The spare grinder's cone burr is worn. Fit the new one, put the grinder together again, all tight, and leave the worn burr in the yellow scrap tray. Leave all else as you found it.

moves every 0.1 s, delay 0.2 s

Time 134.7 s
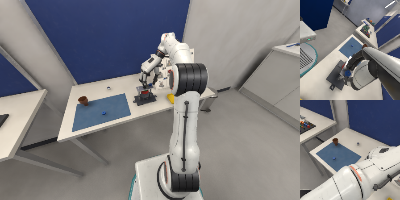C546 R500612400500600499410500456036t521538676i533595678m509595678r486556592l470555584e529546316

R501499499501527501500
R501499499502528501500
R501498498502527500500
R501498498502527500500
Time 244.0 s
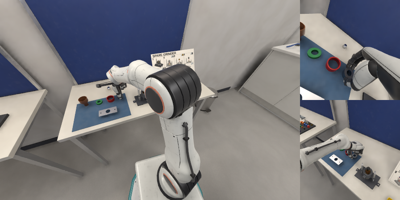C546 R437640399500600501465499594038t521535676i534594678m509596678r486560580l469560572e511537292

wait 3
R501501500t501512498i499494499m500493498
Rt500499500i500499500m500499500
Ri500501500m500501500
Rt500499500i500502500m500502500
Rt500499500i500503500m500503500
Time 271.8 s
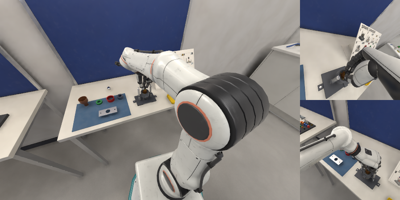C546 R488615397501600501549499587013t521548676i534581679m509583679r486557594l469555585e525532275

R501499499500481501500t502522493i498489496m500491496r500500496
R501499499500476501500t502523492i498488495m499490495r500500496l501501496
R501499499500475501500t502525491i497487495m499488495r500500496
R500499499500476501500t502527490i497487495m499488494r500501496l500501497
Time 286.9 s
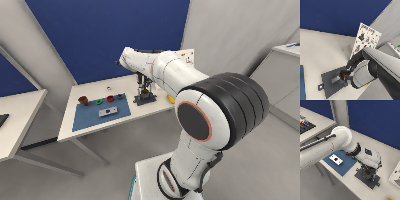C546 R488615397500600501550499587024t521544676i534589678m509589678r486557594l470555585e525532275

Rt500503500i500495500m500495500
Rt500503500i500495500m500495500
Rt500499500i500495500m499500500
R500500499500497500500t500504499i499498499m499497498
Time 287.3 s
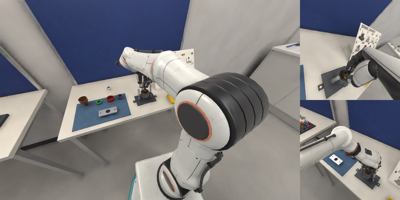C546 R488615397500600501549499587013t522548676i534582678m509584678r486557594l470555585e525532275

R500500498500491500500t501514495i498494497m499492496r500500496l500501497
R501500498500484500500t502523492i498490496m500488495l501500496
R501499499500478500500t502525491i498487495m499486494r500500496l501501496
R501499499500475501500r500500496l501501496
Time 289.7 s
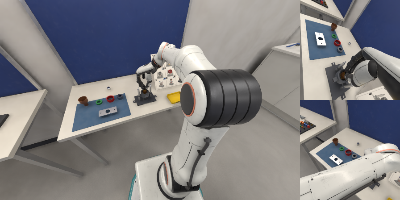C546 R489615396500600501410499544008t522550676i533578677m509581678r486561580l469559572e528533283

R499499500499495501500
R499499500499499500500
hold
hold
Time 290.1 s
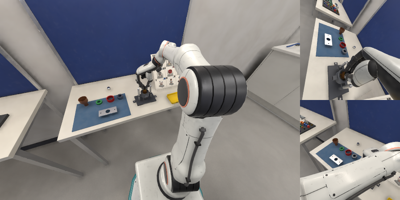C546 R489615396499600500405499530008t522550676i533578677m509581678r486561580l469559572e528534289

Rt499513496i499496499m499494498
Rt500501500i500500501m500499500
Rt500499500i500501500m500501500
Rt500499500i500502500m501502500
Rt500499499i500502499m500503499
R500500499t500499500i500503500m500503500
Rt499496499i500507500m500506500r500499502l501498504
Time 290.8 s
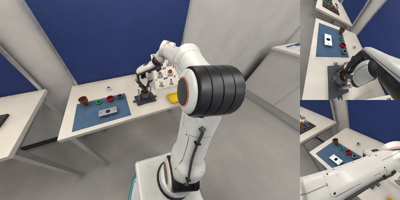C546 R489615396499600500405499530013t523547677i533579678m509582678r486561580l469559572e528535289

Rt498496500i500507501r500497509l500498505
Rr500499507l501497505
Rt499500500i500503500m499501500r500499504l501499506
Rt500501500r500500503l500500505
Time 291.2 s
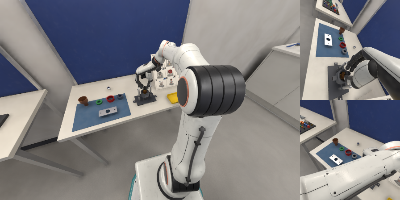C546 R488615396499600500405500530020t522544676i533585677m510587678r486560581l469558574e528535289

Ri500501500l500500504
Rr500500503
Rr500500503l501500502
Rr500500503l501500502
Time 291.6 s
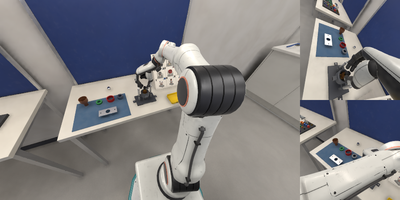C546 R488615396499600500405500530024t521543676i533589678m509589678r486558589l469556582e528535289

R501499499500503500500r500499502
R501499499500509500500r500499502
R500499499500515500500
R500499499501522500500
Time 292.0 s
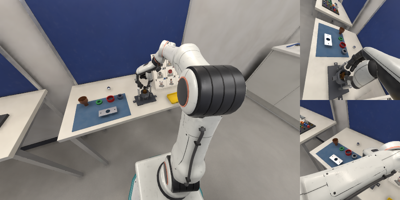C546 R489615396500600500405500531024t521543676i533589678m509589678r486558593l470556584e528534289

R500499499501525500500
R501499498501524500500
R500499499501523500500
R500498499501522500500
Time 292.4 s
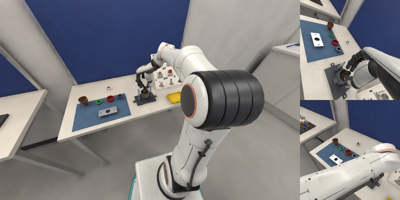C546 R488615396499600499419500558024t521543676i533589678m509589678r486557594l470556584e528533280

R500499499501520499500
R501499499501518499500
R501500499501518499500
R501499500501517500500
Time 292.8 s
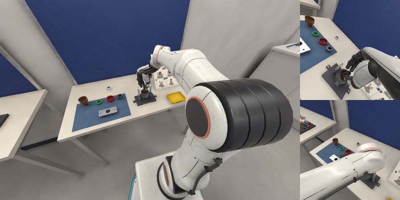C546 R488615396499600499442500581024t521543676i533589678m509589678r486557594l470556584e529532272

R500499499501516500500
R500499499501516499500
R500499499500516499500
R500500500500516499500
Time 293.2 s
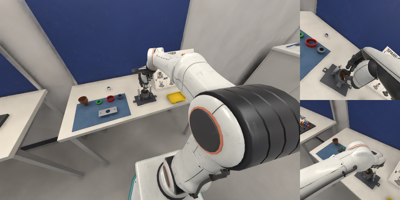C546 R488615396499600500465499594024t521543676i533589678m509589678r486557594l470556584e529532268

R500499500500517499500
R500499500500518499500
R500499500500520499500
R501500499500521499500
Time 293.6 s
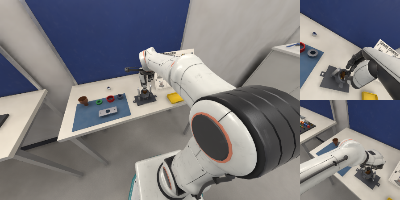C546 R488615396499600500486500599024t521543676i533589678m509589678r486557594l470556584e530532267

R501500499500524499500
R501500499500526499500
R501500500500523499500
R501500500500518499500
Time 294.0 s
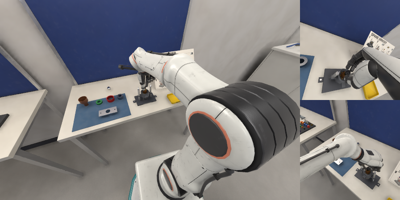C546 R488615396499600501517499598024t521543676i533589678m509589678r486557594l470556584e529532270

R500499499499512499500
hold
hold
R501500500500500500500
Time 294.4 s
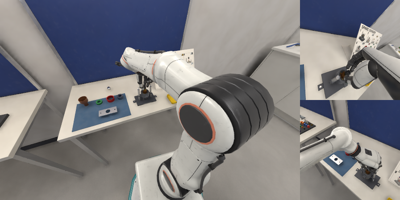C546 R489615396500600502549499587024t521543676i533589678m509589678r486557594l470556584e526532275

R501500500t500504500i500496500m500495500
R501500499
Ri500495500m500495500
Rt500503500i500495500m500495500
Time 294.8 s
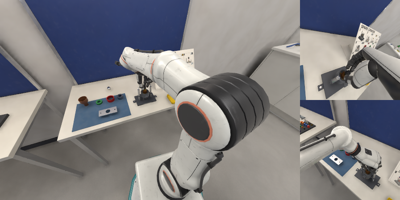C546 R489615397500600501550499587020t521545676i533587678m509586678r486557594l470556584e525532275

Rt500503500i500495500m500495500
Rt500503501i500495500m501500500
Rt500503499i500498499m500497498r500500499
Rt501514495i499494497m500492496r500501496l500500497
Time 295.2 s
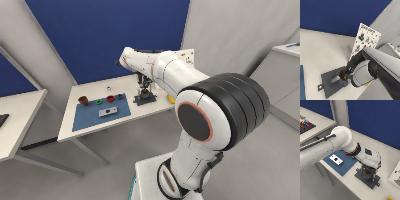C546 R489615397500600501550499587013t521548677i534582679m509583679r486557594l470556584e526532275

Rt502522492i498490496m499488495r500500496
Rt502517494i498491497m499491496r500500496l501501496
R500499500500497500500m499491496r500500496l501501496
R500499500500491500500r500500496
R500499499500484500500r500501496l500501497
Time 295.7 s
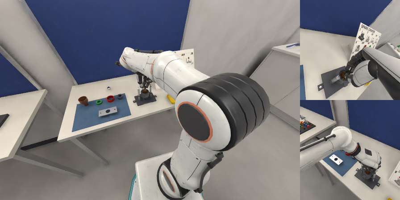C546 R489615396500600501550499587009t521550676i534581678m509581677r486557590l470556581e526532275

R500499499500478500500t502518494i498491497m500491496r500501496l500501497
R500499499500475501500t502521493i498489496m500490495r500501496l500501497
R500499499500475501500t503523492i498488496m500488495r500501496l500501497
R500499500500477501500t503524491i497487495l500501497
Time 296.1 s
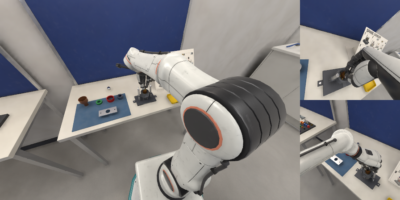C546 R488615396501600501529499596009t521550676i534581678m508581677r486558585l470558577e528532271

R500499500500480501500r499502498
R500499499501482501500r499502498
R500499499500483501500
R500499499500484501500
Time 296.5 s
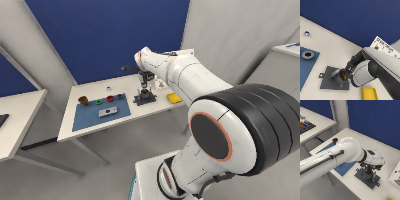C546 R488615396501600500494500600009t521550676i533580678m509581677r486559581l469559573e529532268

R500499499500484501500
R500499499500483501500
R500499499500484501500
R500499499500484501500
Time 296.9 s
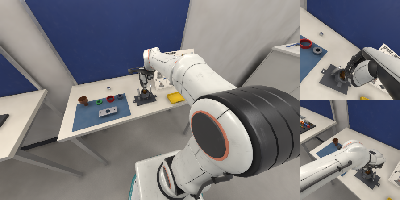C546 R489615396500600501469499595009t521550676i533580678m509581678r486560580l469559572e529532268

R499500499499483500500
R499499500499482500500
R499499500500480501500
R500499499500479501500
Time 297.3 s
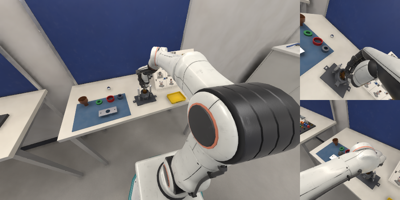C546 R489615396500600501449499586009t521550676i533580678m509580678r486560580l469559572e529532271

R500500499499478501500
R499500499499476500500
R499499499499474500500
R499499499499477500500
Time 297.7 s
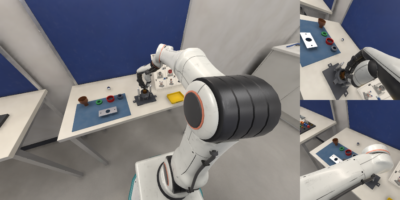C546 R489615396500600501423499564009t521550676i533580677m509580677r486560580l469559572e528532277

R499500499499482501500
R499500499499489501500
R499500499498495500500t503526491i498489496m499490495r500501499
hold
